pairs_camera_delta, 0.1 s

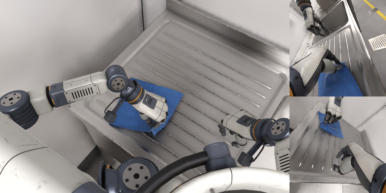R 247 122 801, 6 51 86, -59 -67 45, 14, tips 15 26 124, 15 67 126, 6 43 74, -10 40 66, -21 39 59. L 30 90 869, 6 51 86, -94 -25 22, 0, tips 15 -38 125, 16 -52 126, 6 -44 65, -10 -40 58, -21 -40 53. Camera 846, -5 -51 -86

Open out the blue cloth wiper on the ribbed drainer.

R: grip=+1 thumb thumb_x=+0 thumb_y=+0 thumb_z=+0 index index_x=+0 index_y=+0 index_z=+0 middle middle_x=+0 middle_y=+0 middle_z=+0 ring ring_x=+0 ring_y=+0 ring_z=+0 little little_x=+0 little_y=+0 little_z=+0 | L: position x=+3 y=+9 z=+9 rotation rx=-0.7 ry=+0.1 rz=+0.0 thumb thumb_x=+1 thumb_y=-14 thumb_z=-5 index index_x=+2 index_y=+13 index_z=-5 middle middle_x=+0 middle_y=+0 middle_z=-2 ring ring_x=+0 ring_y=+0 ring_z=-1 little little_x=+0 little_y=-1 little_z=-1
